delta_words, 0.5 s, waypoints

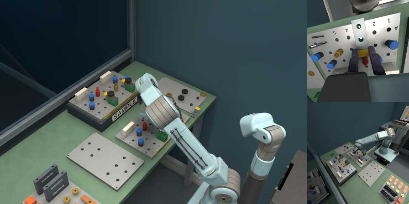R 56 1103 1138, 28 94 -21, -58 -1 -82, 23. Base. Camera 2070, 2 66 75, 100 -4 0

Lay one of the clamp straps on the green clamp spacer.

R right 1 down 24 near 1 tipaway 0 close 10 B500501500
